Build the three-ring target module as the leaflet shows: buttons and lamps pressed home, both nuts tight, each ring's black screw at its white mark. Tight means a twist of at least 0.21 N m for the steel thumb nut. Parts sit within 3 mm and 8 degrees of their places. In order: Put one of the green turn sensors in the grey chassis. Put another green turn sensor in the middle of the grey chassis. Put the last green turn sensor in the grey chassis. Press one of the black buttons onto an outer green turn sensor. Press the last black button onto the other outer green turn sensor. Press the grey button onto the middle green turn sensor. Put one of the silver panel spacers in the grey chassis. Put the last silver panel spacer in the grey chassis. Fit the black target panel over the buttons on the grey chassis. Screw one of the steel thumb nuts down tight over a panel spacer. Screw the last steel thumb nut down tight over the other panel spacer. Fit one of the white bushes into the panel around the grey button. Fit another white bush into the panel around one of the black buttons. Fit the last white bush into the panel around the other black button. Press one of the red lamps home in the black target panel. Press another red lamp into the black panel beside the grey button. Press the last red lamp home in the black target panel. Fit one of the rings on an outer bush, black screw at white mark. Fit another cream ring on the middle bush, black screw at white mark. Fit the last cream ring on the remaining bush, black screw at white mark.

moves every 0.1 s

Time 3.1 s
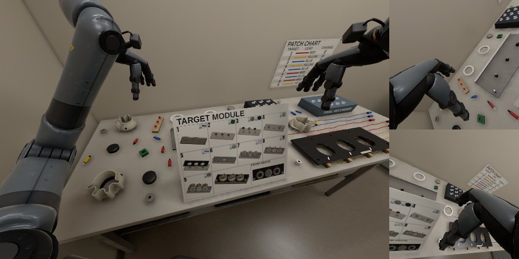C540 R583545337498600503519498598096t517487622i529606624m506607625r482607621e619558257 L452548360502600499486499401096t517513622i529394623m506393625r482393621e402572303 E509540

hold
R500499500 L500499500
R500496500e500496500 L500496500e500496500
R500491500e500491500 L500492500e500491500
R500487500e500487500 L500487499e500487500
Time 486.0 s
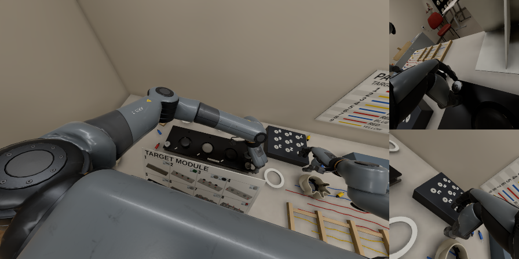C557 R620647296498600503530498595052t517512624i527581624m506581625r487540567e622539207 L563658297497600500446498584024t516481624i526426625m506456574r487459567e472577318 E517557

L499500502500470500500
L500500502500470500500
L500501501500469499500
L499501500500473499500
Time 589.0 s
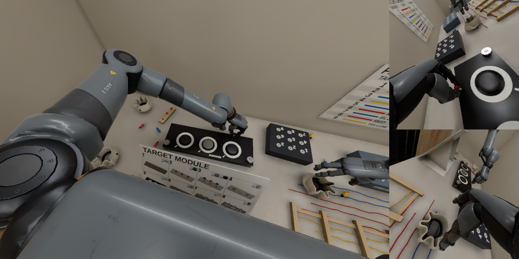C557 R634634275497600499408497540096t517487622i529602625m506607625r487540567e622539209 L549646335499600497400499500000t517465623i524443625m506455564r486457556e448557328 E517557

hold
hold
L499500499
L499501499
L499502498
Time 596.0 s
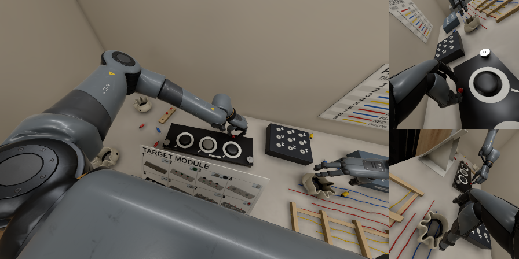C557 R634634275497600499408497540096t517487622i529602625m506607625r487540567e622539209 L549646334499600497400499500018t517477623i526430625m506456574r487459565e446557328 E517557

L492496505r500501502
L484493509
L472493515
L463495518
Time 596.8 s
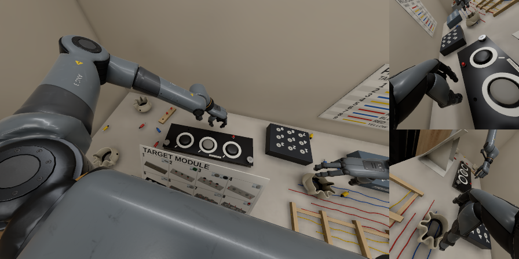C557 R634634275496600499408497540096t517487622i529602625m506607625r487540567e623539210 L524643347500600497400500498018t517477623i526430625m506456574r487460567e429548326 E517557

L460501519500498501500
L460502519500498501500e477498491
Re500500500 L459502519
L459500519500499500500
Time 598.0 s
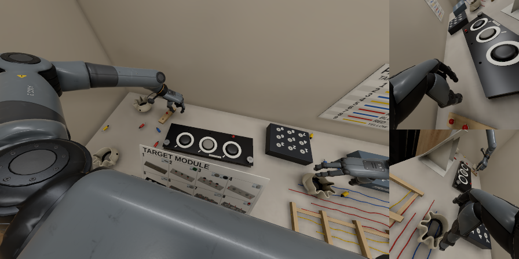C557 R634634275497600499408497540096t517487622i529602625m506607625r487540567e622539209 L470643373500600498400500491018t517477623i526430625m506456574r487460567e402550312 E517557

L462505518500499500500
L466509516500498500500
L476513511
L485516507e505509504
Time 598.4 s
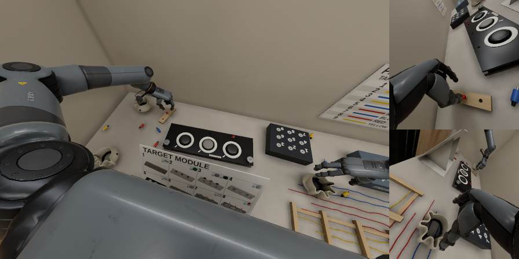C557 R634634275497600499408497540096t517487622i529602625m506607625r487540567e623539209 L455646379500600498401500489018t517477623i526430625m506456574r487460567e400555311 E517557

L493517504
L498513502
L499507500
hold
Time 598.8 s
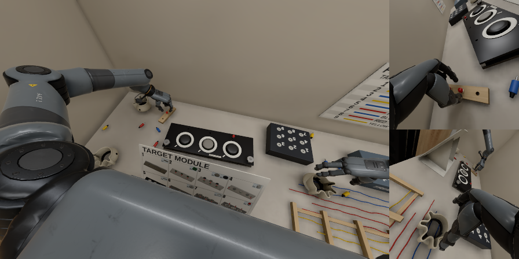C557 R634633275497600499408497540096t517487622i529602625m506607625r487540567e622538209 L453651380500600498401500489018t517477623i526430625m506456574r487460567e402557312 E517557

hold
hold
L500502500
L500503500
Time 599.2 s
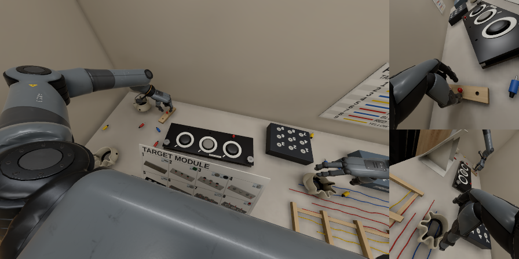C557 R634633275497600499408497540096t517487622i529602625m506607625r487540567e622538209 L453651380500600498401499489018t517477623i526430625m506456574r487460567e402557312 E517557

L500505501
L500505501
L500506500
L500506501
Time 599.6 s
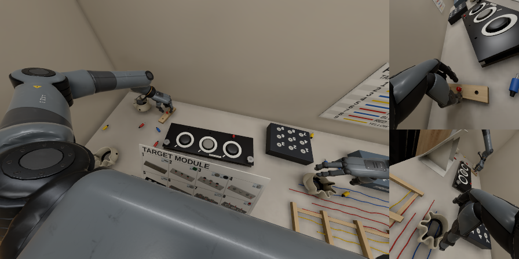C557 R634633275497600499408497540096t517487622i529602625m506607625r487540567e622538209 L453654381500600498401499489018t517477623i526430625m506456574r487460567e403559313 E517557

L500506501
L500505500
L500504500
L500503500
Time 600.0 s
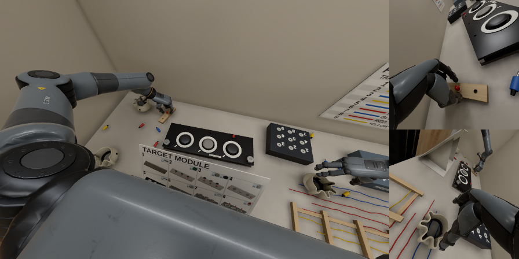C557 R634633275497600499408497540096t517487622i529602625m506607625r487540567e622538209 L453656381500600498401499489018t517477623i526430625m506456574r487460567e404560313 E517557

hold
hold
L500500500
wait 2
Lt500496501i500506500
hold
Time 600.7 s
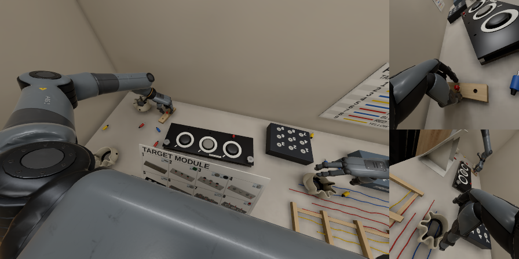C557 R634633275497600499408497540096t517487622i529602625m506607625r487540567e622538209 L453657381500600498401499489015t517476624i525432625m506456574r487460567e404561313 E517557

Lt500495500i500506500
Lt500494500i500506500
Lt500494500i500506500
Lt500495500i500506500
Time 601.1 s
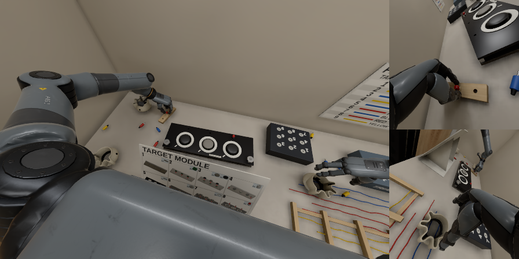C557 R634633275497600499408497540096t517487622i529602625m506607625r487540567e622538209 L453657381500600498401499489005t517469624i525440625m506456574r487460567e404561313 E517557

Lt500494500i500507500
Lt500494500
Lt500493498i499507497r500500499
Lt502487495i499513494m500500497r500500497
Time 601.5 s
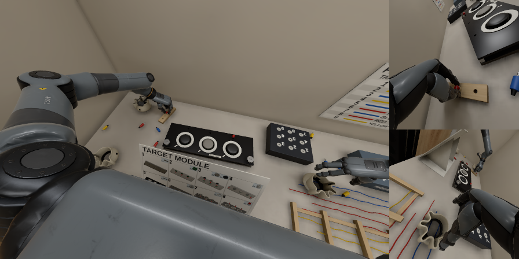C557 R634633275497600499408497540096t517487622i529602625m506607625r487540567e622538209 L453656381500600498401499489001t516467624i524443626m506456574r487460566e404561313 E517557

Lt503481492i499519491
Li499518492m500500497r500500497
Lt504481494i499518492m500500497r500500497
Lt505482494m500500497r500500497
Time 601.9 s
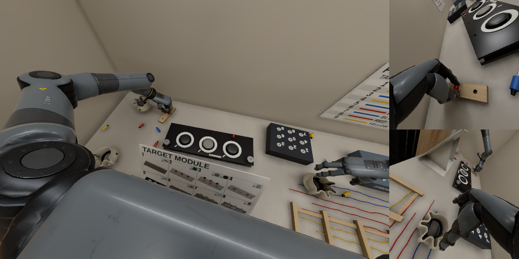C557 R634633275497600499408497540096t517487622i529602625m506607625r487540567e622538209 L453656381500600498401499489000t514465623i524443625m506456570r487460562e404561313 E517557

Li498519492m500500497r500500497
hold
Lm500500497r500500497
hold
L499498500
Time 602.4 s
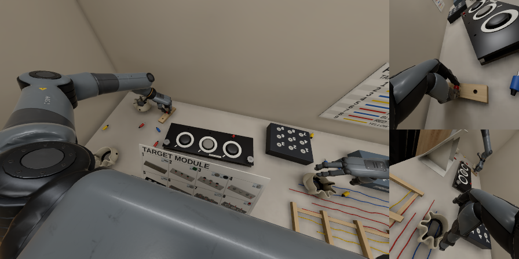C557 R634633275497600499408497540096t517487622i529602625m506607625r487540567e622538209 L453656381500600498401499489000t514465623i524444625m506456567r487460559e404561313 E517557

L499496500t506483494m500500497r500499499
L499493500
L499491500
L500488500t506482494m500499499r500499499
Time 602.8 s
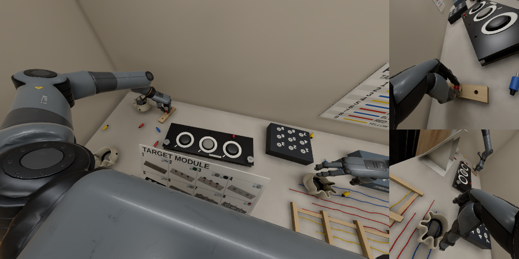C557 R634633275497600499408497540096t517487622i529602625m506607625r487540567e622538209 L453654381500600498401499489000t515465623i524444625m506456564r487459558e403559313 E517557

L502485499
L503482499
L508481495499500500500e497484499
L518482489
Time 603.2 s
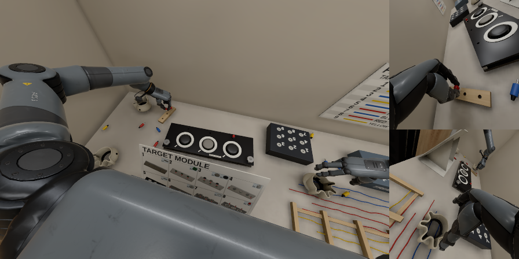C557 R634633275497600499408497540096t517487622i529602625m506607625r487540567e622538209 L454648380500600498401499489000t515465623i524444625m506455563r487458557e401554312 E517557

L529486483500501500500
L535493477500502500500
L539496476500502500500t507482494r500499500
L540498476500502500500e507492506
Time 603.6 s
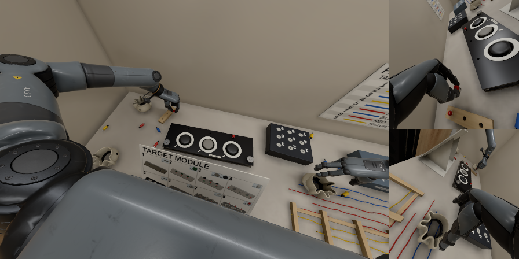C557 R634634275497600499408497540096t517487622i529602625m506607625r487540567e622538209 L469643371499600497400499491000t515465623i524444625m506455563r487458557e401550312 E517557

L541499476500503500500
L540499477
L540499477500502500500
L540499477500502500500e517494511
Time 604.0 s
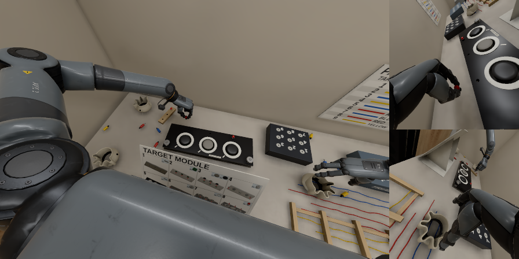C557 R634635275496600499408497540096t517487622i529602625m506607625r487540567e622539210 L485643362499600497400499494000t516465623i524444625m506455563r486457557e406549315 E517557

L540500476500502500500
L541499474500502500500
L542499474500502499500e524495513
L541499475500502499500
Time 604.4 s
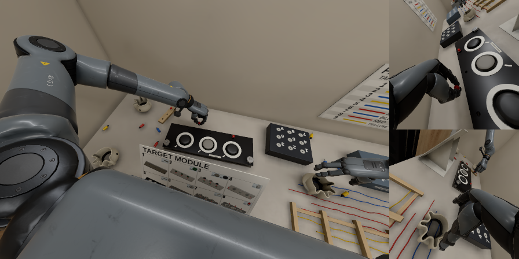C557 R634634275497600499408497540096t517487622i529602625m506607625r487540567e622539210 L505643349499600497400499497000t516465623i524444625m506455563r486457557e415546321 E517557

L537500478500502500500
L529504482500502500500
L517507490
L507510495
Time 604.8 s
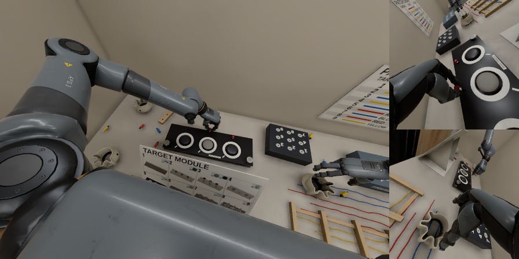C557 R634635275496600499408497540096t517487622i529602625m506607625r487540567e622539210 L518645342498600497400498500000t516465623i524444625m506455563r486457557e423549325 E517557

L501509499
L499505501
hold
hold
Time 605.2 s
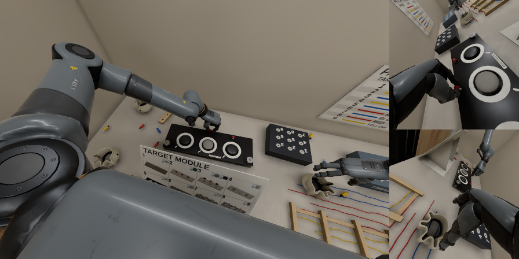C557 R634635275497600499408497540096t517487622i529602625m506607625r487540567e623539210 L519648342499600497400499500000t516465623i524444625m506455563r486457557e424551325 E517557

hold
L500500499
L500501499
L500502500
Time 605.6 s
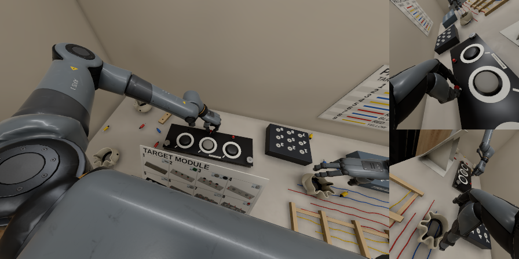C557 R634635275497600499408497540096t517487622i529602625m506607625r487540567e623539210 L519648341499600497400499500000t516465623i524444625m506455563r486457557e424551325 E517557

L500502500
hold
L499501500
L499502500
